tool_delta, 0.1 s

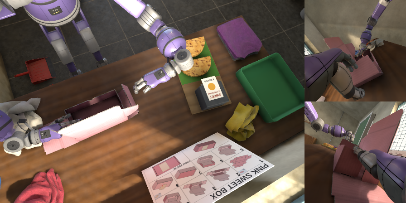R -308 840 112, 60 74 31, 76 -64 7, 30, tips 58 102 75, 26 141 101, 4 154 102, -17 147 95. L 16 730 269, -42 87 -25, 74 49 46, 56, tips 15 -11 124, 24 -82 125, 6 -82 125, -10 -41 66. Base. Camera 843, 8 96 27, 100 -8 0

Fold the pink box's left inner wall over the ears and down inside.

R500492508502501501502t499499503i500503496m500500500r498496505 L492500518500505510501t500500500i500500500m500500500r500500500 B500500500
